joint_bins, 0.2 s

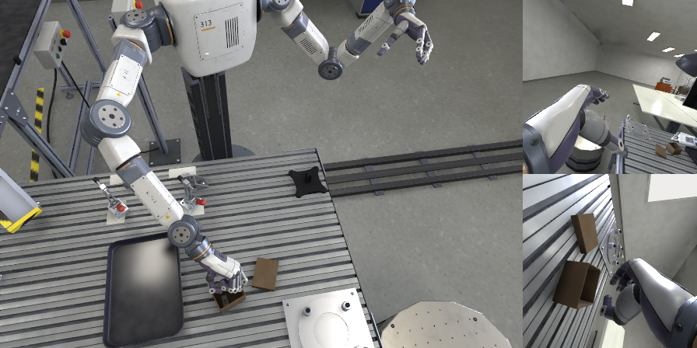R joints 86 36 -128 59 45 2 5, 771 -314 93, 63 -32 -71, 45 89 0, 11, tips 17 28 106, 17 66 108, 6 43 74, -10 41 65, -21 39 59. L joints 27 33 39 113 78 -88 29, 502 387 450, 41 -78 -47, -89 -23 -39, 96, tips 15 12 123, 21 -106 124, 4 -106 125, -13 -107 122, -28 -104 102. Torso joints 759. Base. Camera 990 -350 1001, -48 29 -83, 49 87 2

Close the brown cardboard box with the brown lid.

128 129 129 129 128 127 128 30 128 128 128 128 128 128 128 128 128 128 128 128 128 128 128 128 128 128 128 128 128 128 255 128 128 128 128 128 128 128 128 128 128 128 128 128 128 128 128 128 128 128
